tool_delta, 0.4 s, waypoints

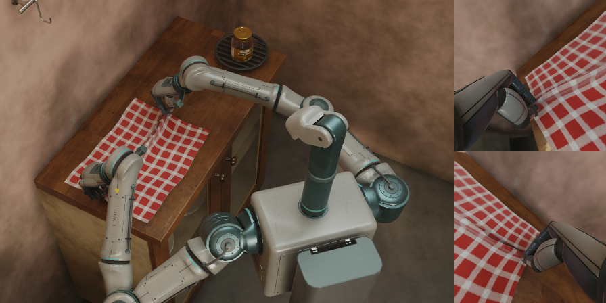R -165 1415 1251, 0 100 0, -89 0 46, 0, tips 16 39 123, 18 48 118, 8 50 124, -12 47 120, -27 53 107. L -316 1415 968, 0 100 0, 89 0 -46, 0, tips 16 -33 120, 21 -46 118, 4 -43 121, -12 -48 119, -28 -50 106. Camera 2358, 1 79 61, 100 -1 0

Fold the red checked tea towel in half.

R499498475500500500500t502529484i502490495m498489495r500500500l500500500 L500501475t502481492i499511494m501504498r500500500l500500500
